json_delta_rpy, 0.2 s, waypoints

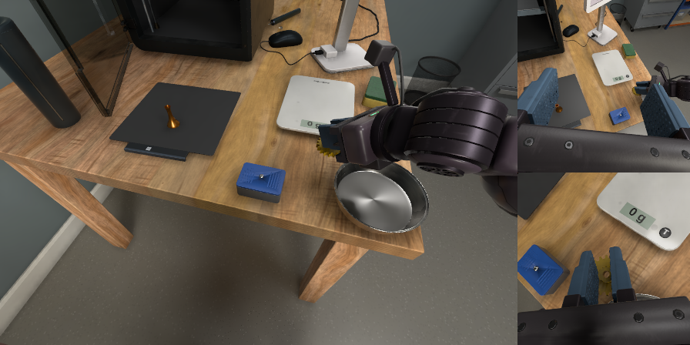R 666 -25 98, 54 57 -62, 72 -69 -1, 17. L 550 235 427, 85 -38 -35, -42 -91 -3, 94. Camera 347 19 374, 59 16 -79, 26 -97 0

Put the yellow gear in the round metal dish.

{"right": {"position": {"x": -18.5, "y": -43.1, "z": 0.0}, "rotation": {"roll": 0.0, "pitch": 0.0, "yaw": 0.5}, "grip": 0.11}, "left": {"position": {"x": 0.1, "y": 0.0, "z": -0.1}, "rotation": {"roll": 0.0, "pitch": 0.0, "yaw": 0.1}}}
